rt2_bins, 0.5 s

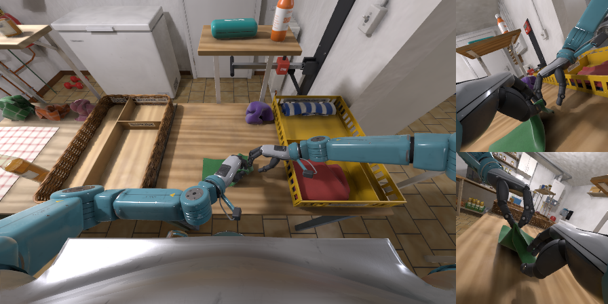R 400 -110 51, -17 47 -86, 46 82 35, 29, tips 15 25 124, 21 69 125, 4 69 125. L 359 -51 99, 30 -45 -84, -88 22 -43, 2, tips 17 -40 123, 21 -58 125, 4 -56 124. Base. Head 0 57. Camera 127 0 581, 54 0 -84, 0 -100 0

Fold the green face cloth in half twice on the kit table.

0 128 131 127 133 129 108 172 128 128 128 128 129 128 128 128 128 128 131 129 120 131 128 255 128 128 128 128 128 128 128 128 128 128 128 128 128 128
